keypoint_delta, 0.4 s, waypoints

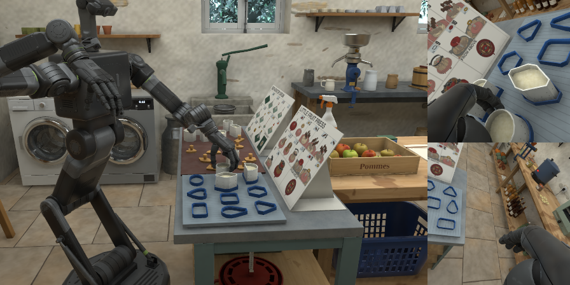R -308 225 970, 0 100 0, 90 0 -44, 96, tips 15 -12 123, 21 106 124, 4 106 125, -13 107 122, -28 104 102. L 38 522 1267, 2 100 2, -90 1 43, 55, tips 15 -11 125, 24 -81 126, 6 -81 126, -10 -43 56, -22 -42 51. Base. Camera 587, 0 32 95, 100 0 0

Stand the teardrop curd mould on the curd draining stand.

L500484501493500503507500496t500503500i500496500m500495500r500502507l501502506 B500500500
